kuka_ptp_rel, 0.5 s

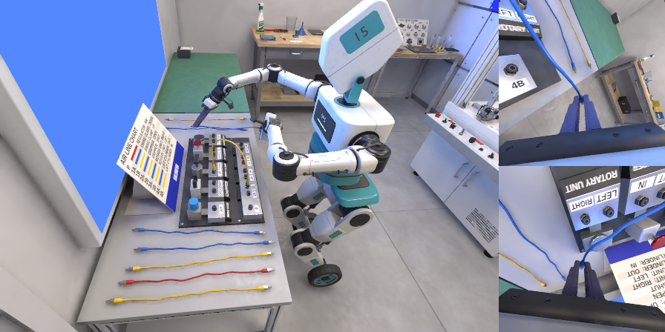R joints 96 49 -97 80 -103 57 -118, 685 -310 97, 58 5 -81, 33 89 30, 13. L joints 87 5 -96 102 -107 31 88, 342 -261 93, 0 -81 -58, -28 -56 78, 11. Torso joints 268. Base. Camera 587 862 816, -13 -75 -65, -99 12 6

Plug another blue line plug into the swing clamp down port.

R: PTP_REL {A1 2.02, A2 -1.87, A3 3.63, A4 -2.12, A5 16.50, A6 6.97, A7 13.22}
R: GRIP(8.2)
L: PTP_REL {A1 5.68, A2 22.39, A3 0.51, A4 15.08, A5 16.42, A6 5.87, A7 -26.28}
L: GRIP(0.2)
SET_torso({t1 -3.0})
